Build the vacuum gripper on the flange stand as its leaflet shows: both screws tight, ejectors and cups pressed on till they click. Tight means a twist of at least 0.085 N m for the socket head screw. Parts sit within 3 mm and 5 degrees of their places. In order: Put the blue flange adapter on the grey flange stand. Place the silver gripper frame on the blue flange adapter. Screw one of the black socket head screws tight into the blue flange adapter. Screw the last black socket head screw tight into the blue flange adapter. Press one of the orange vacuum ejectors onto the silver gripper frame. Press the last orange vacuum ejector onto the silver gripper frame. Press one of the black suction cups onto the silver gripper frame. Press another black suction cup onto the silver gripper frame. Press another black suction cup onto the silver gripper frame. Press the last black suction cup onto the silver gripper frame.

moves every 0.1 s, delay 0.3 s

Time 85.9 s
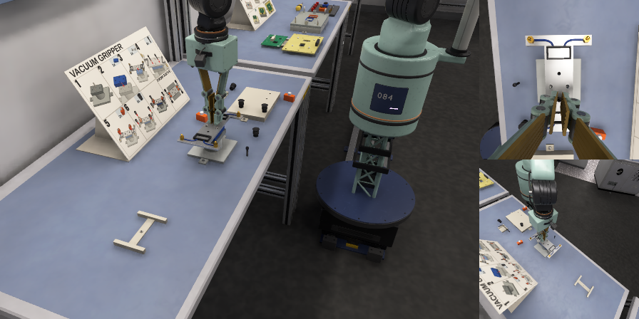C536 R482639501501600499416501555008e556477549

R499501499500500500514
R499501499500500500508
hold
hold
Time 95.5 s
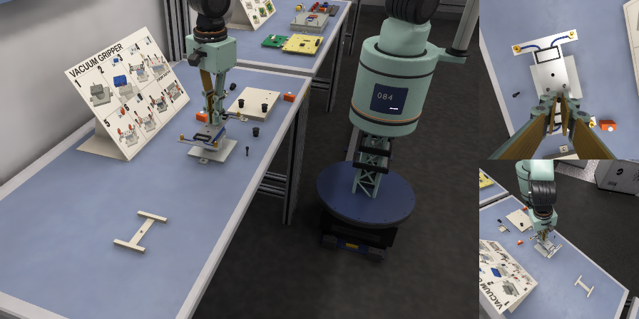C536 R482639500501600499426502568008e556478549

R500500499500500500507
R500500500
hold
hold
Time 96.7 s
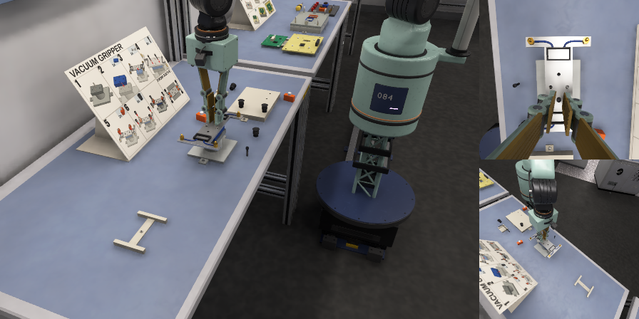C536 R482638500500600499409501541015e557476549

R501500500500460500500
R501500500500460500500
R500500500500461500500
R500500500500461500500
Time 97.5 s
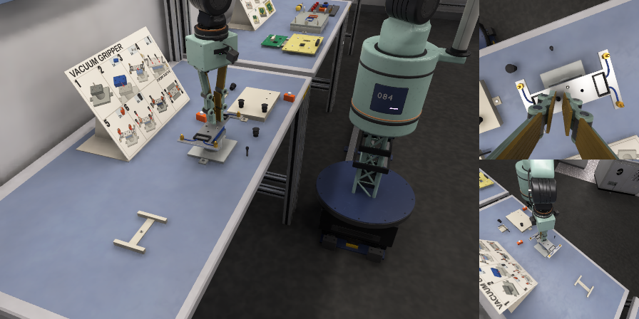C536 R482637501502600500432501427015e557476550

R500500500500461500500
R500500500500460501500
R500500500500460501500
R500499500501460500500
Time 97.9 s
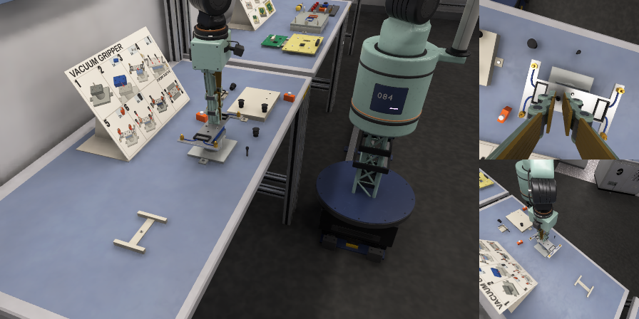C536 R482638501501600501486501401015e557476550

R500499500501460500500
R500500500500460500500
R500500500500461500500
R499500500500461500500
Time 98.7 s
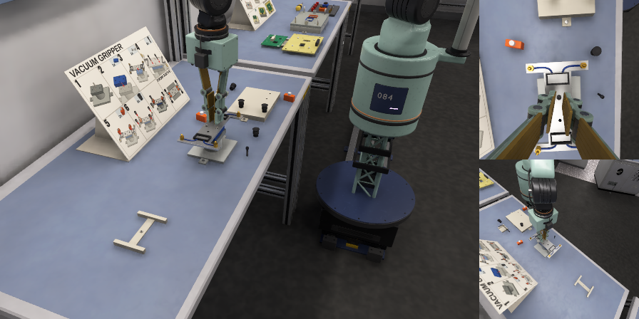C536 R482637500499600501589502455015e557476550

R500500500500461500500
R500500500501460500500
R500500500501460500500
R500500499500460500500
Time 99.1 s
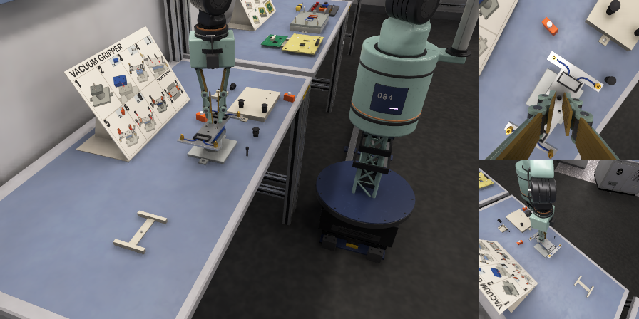C536 R482637501498600500599502515015e557476550

R499500500500461500500
R499500500500461500500
R500500500500460500500
R500500500500460500500
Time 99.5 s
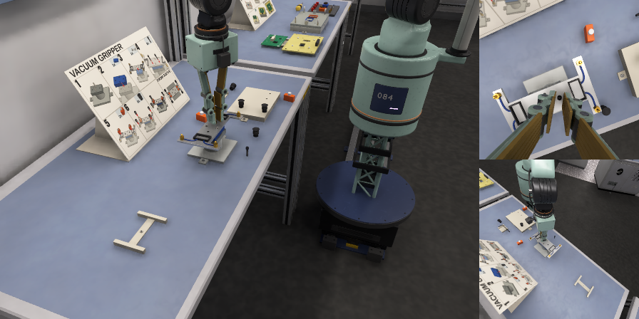C536 R482637500498600500572502570015e557476549

R500500500500460500500
R501500500500461500500
R501500500500461500500
R500502500500473500500
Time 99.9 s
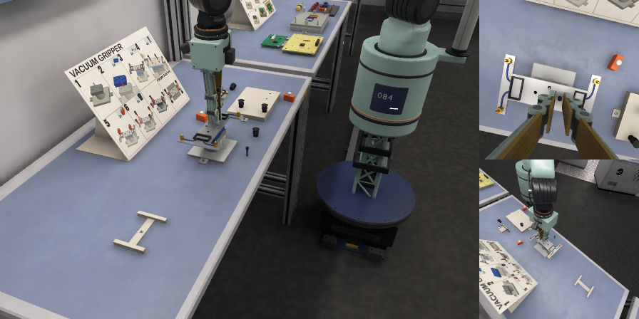C536 R482637500499600499518501598015e557477549

R499505499500489500500
R499505499
R500502500500501500485
hold
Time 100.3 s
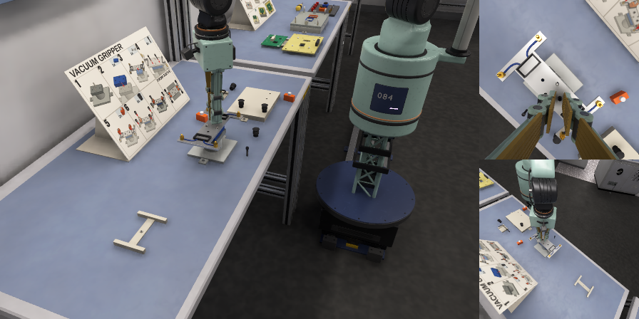C536 R482638500499600498465501594015e557476549

hold
hold
hold
hold
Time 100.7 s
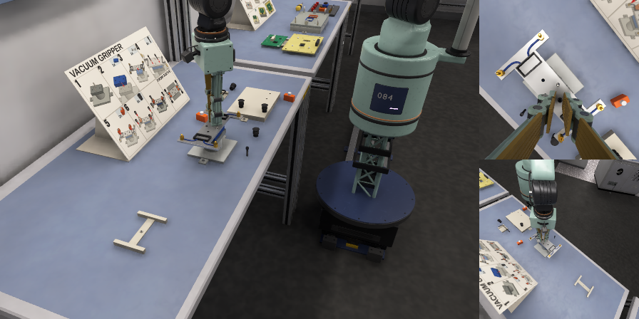C536 R482639500500600498464501593015e556477549

hold
R501500498500512500500
R501500498499529500500
R501500498499539500500
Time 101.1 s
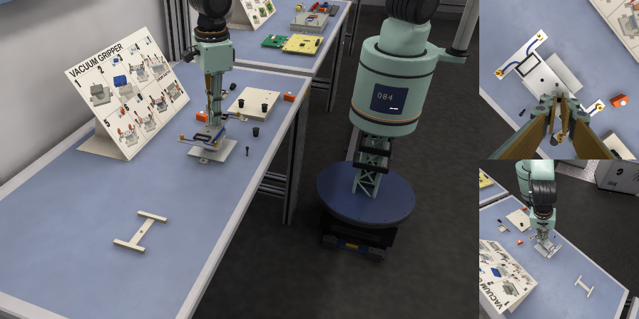C536 R482639500499600499464501593008e556477549

R501500499499541500500
R501500498500541500500
R501500498499540500500
R500500498499540500500
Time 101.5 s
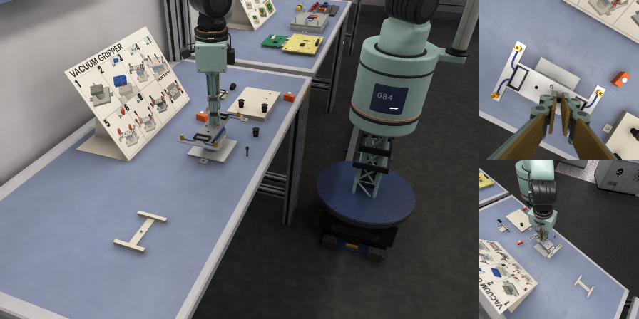C536 R482639501499600499507501600009e556477549

R500500498499541500500
R500500497499541500500
R499500498499541500500
R499500498499541500500
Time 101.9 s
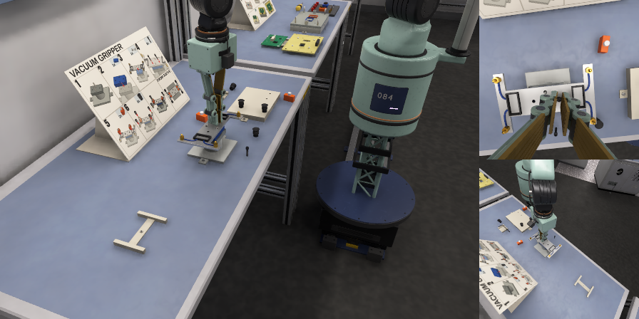C536 R482639501498600500563502578008e557477549

R499499499499541500500
R499500500500541500500
R499500500500540500500
R500500500500540500500
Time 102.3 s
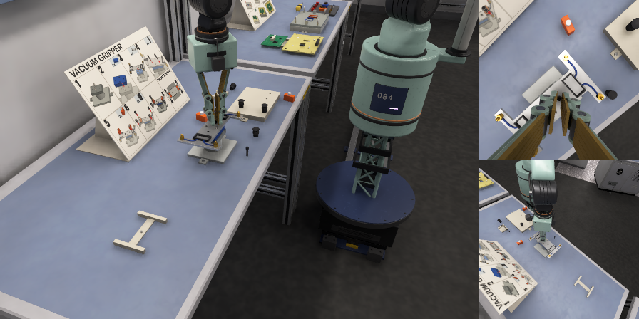C536 R482639500498600501596501526008e557477549

R500500500500540501500
R500500500500540501500
R500500500500541500500
R500500500499540499500
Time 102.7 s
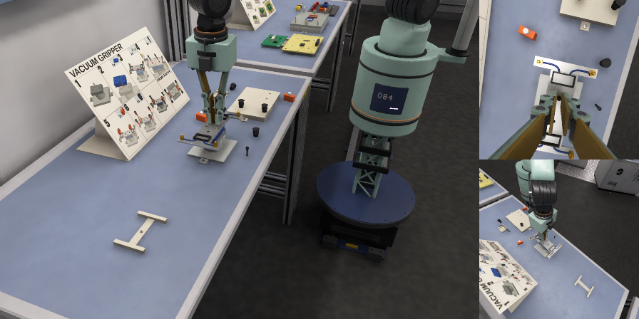C536 R481639500498600501594502466009e556477549

R501500500499540499500
R501500500500540500500
R502500499500540500500
R501500499500540500500
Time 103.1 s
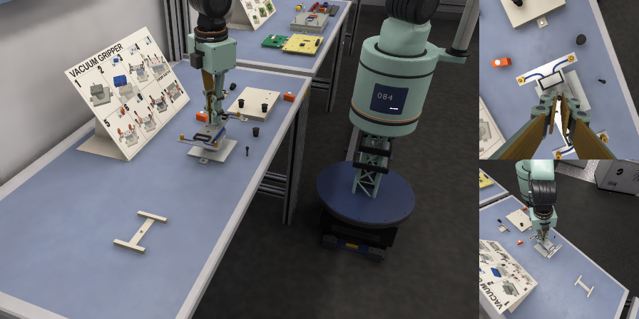C536 R481639501500600501556501417008e556477549

R501500499499540500500
R501500498499540500500
R500500498499540500500
R500500498499540500500
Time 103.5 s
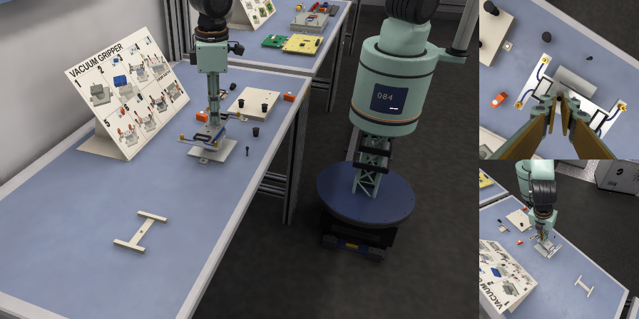C536 R482639501500600502498502400009e557477549

R499500498499540500500
R499500498499540500500
R499500499499540500500
R499500499499541500500
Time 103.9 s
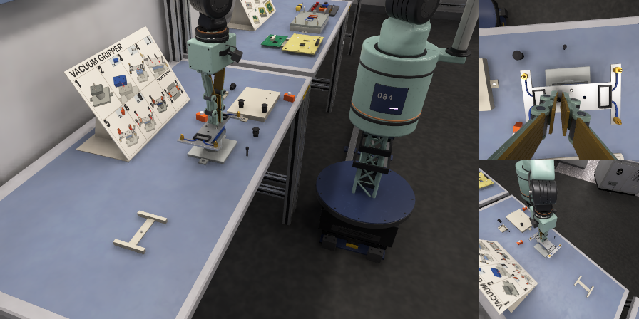C536 R482639501501600501440502420008e557477549

R499500499500540501500
R499500499500540500500
R500500499500540501500
R499500500499540501500
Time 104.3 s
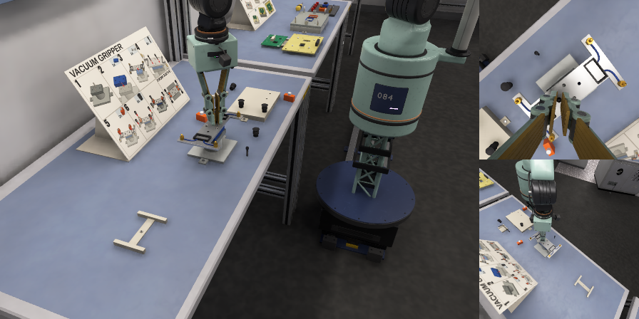C536 R482639501502600500405502469008e556477549

R500500500499540500500
R499500500500540499500
R500500500500538500500
R500500500500523501500
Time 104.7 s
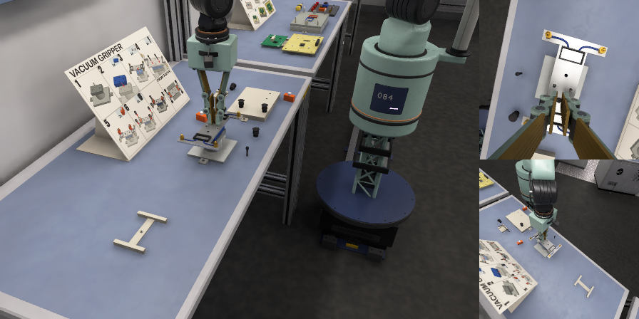C536 R482639500500600499405501530009e557477549

R500500500500507501500
hold
hold
R500500500500500500514
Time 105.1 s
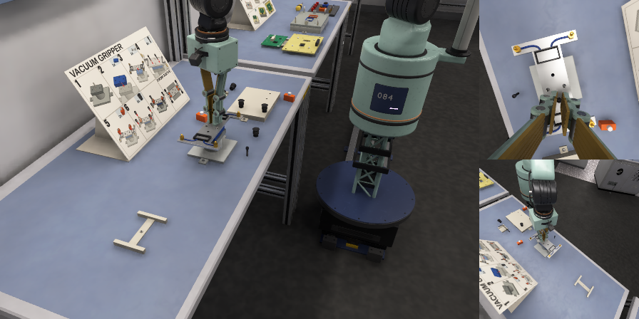C536 R482639500499600498426501567008e557477549

R500500500500500500509
hold
hold
R500498500
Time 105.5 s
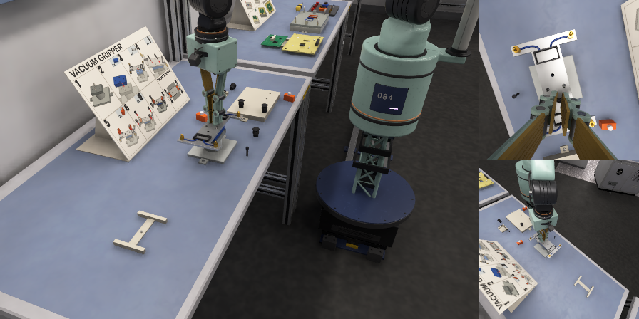C536 R482639500500600499427501568012e557477549

R501492500499499500500
R502486500499497500507
R503487500500490500500
R504493497501481500500
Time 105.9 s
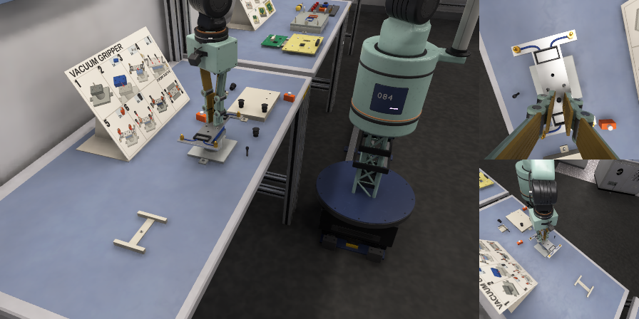C536 R482638500500600499426501568017e557477549

R508497494501472500500
R512498491500465499500
R515500490500462499500
R517502490500462500500
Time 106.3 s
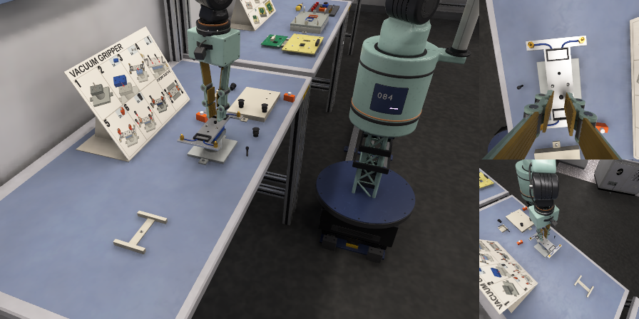C536 R484634500500600499414501551024e559474550

R519503489500462500500
R519503489500462500500
R519505489500462499500
R520506489500462499500
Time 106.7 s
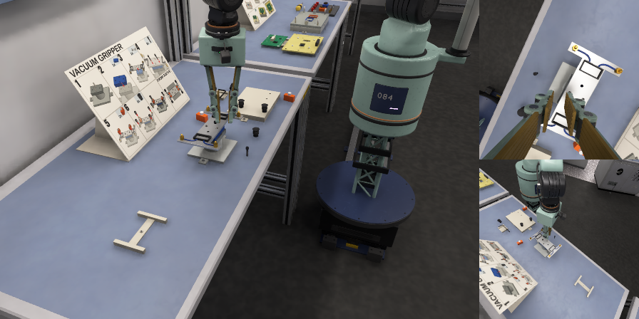C536 R491634495501600499400501495024e563473548

R518508490500462500500
R517508491500462500500
R516510492500462499500
R513513493500463499500
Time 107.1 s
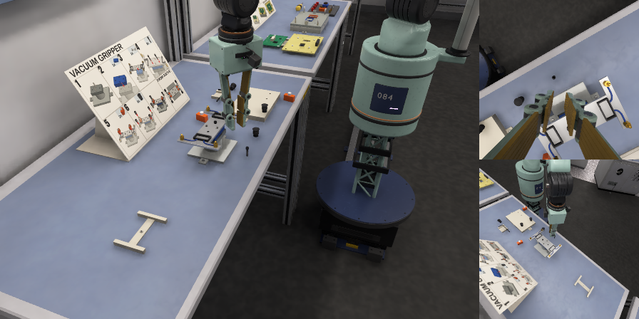C536 R499636491501600500420501440024e566472544

R508514494500467499500
R504514495500472500500
R502514497500482500500
R502513498500491500500
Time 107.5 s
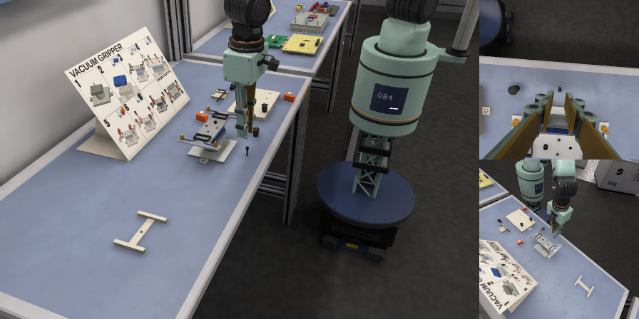C536 R505641487501600501466502406024e568472540

R500508499
R500503500
hold
hold
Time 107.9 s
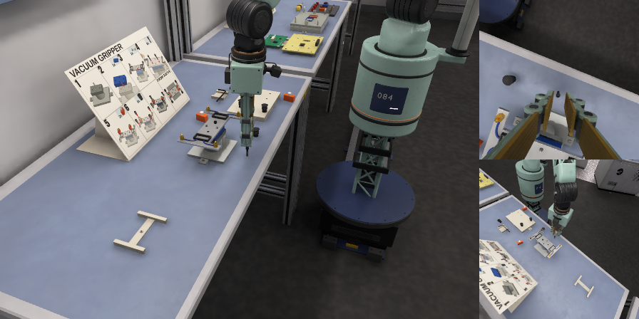C536 R506647486500600502490502401024e567476537

R501510501
R501518502499500499500
R501515502
R500504501
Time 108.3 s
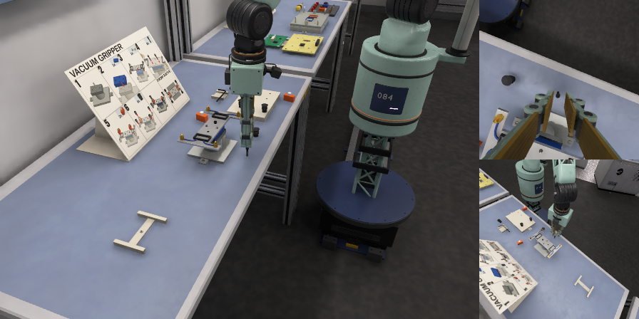C536 R506648486500600502490502401024e567476537

hold
hold
hold
R500500500500500500476
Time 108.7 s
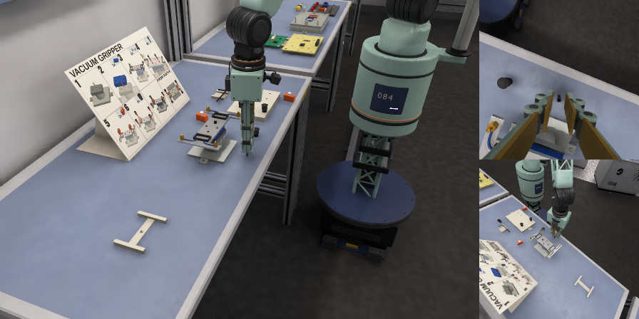C536 R506653486501600501490501401024e564479536

hold
hold
hold
hold
hold
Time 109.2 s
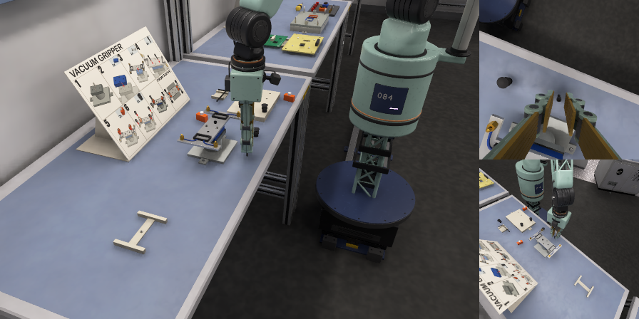C536 R506653486501600501490501401019e564479536

R500496500
R500490500
R500484500
R500482499
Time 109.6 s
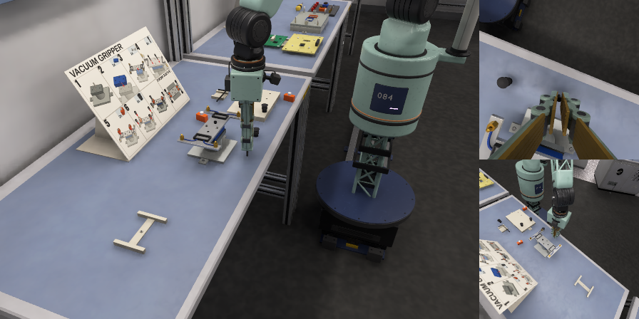C536 R506653486501600501490501401008e564479536

R500486499
hold
R500499500
hold
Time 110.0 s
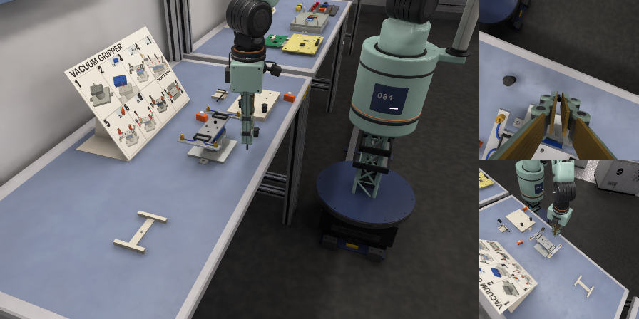C536 R506646486501600501490501401008e567475538

hold
R499498501500493501500
R497496501500485501500
R496492501500477500500
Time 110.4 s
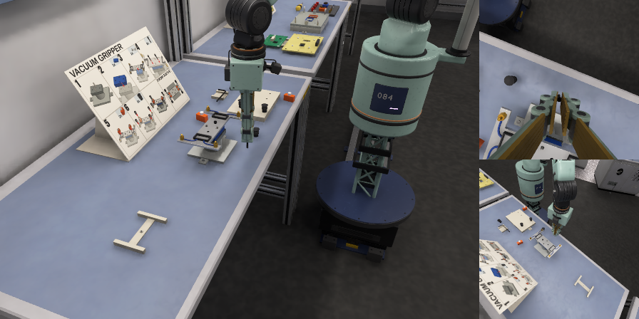C536 R506645486501600501490501401008e567475538

R494491501501470500500
R492489501501467500500
R491489500500466500500
R491490501500465500500
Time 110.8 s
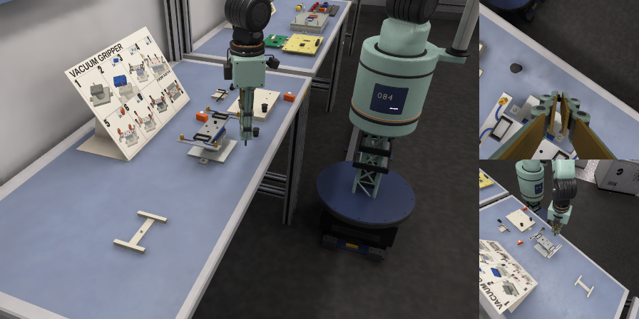C536 R505643487500600501517501402008e568474539

R490490502500465500500
R490490502500465500500
R490491501500465500500
R489492501500465501500
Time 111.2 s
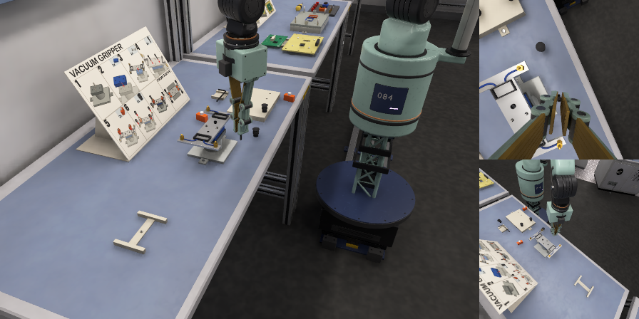C536 R501638487499600501565501424008e567473541

R488492502501465501500
R489491502501465501500
R489492501500465500500
R489492500500465500500
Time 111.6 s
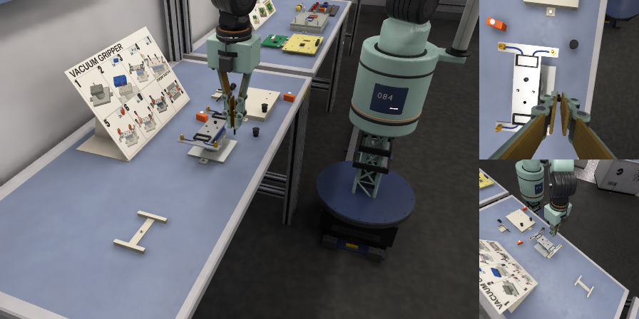C536 R496634488499600501595502469008e566472543

R488493500500465501500
R488494500500465501500
R488494501500465501500
R488494502500465500500
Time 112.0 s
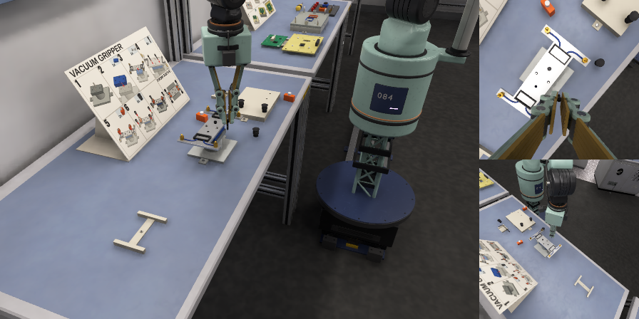C536 R491630488498600500597502523008e565473544

R488494502500465500500
R488495501501465501500
R489496500501466501500
R489496499500465501500
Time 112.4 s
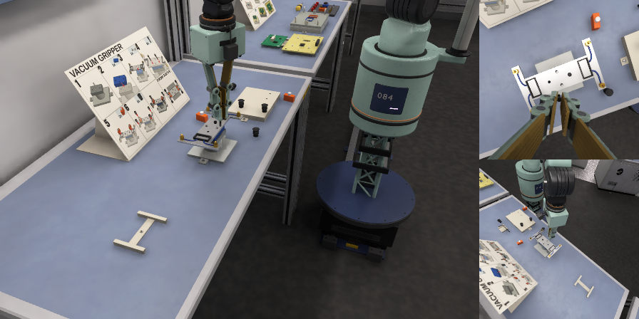C536 R486627488498600499571502571008e563473545

R489497500500465500500
R490501501500465500500
R491503501500465501500
R494506501500467501500
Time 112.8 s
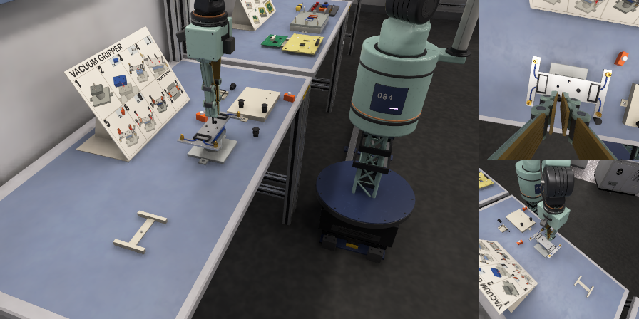C536 R481625488498600499524502597008e561475546

R498507500501471501500
R499510500501481501500
R500511500500491500500
R500507500500496500500
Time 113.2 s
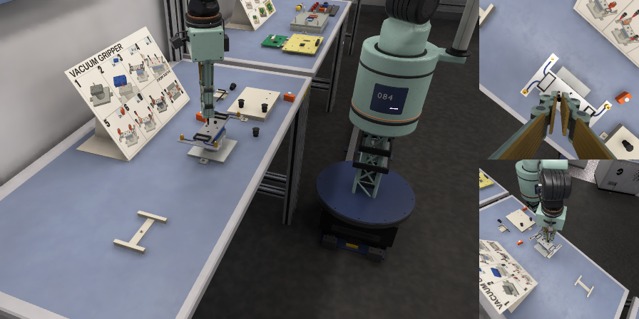C536 R478627489499600498472501596008e559477546

hold
R500499500
hold
hold
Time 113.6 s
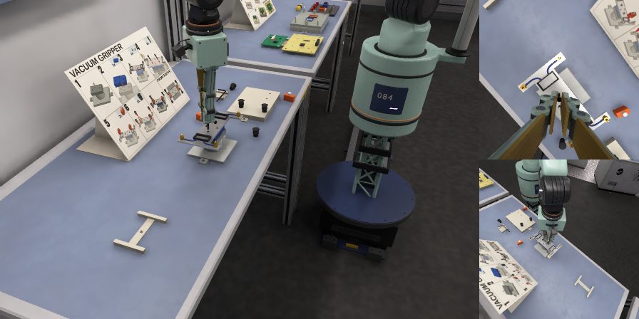C536 R478631489499600499459501591008e558479545

hold
R499502500499499499500
R499504499
R500506499
R501506500
R501509501
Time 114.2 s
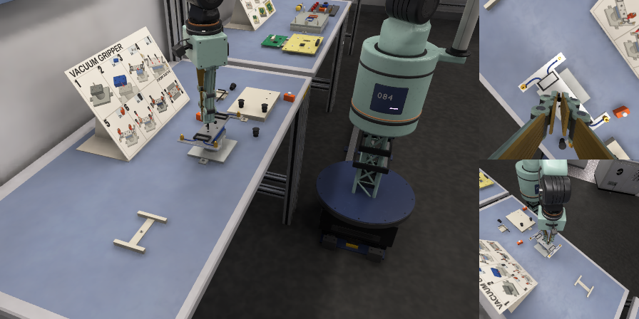C536 R478631489499600498459501591008e557479545

R500511501
R500512501
R500510501
R501506501
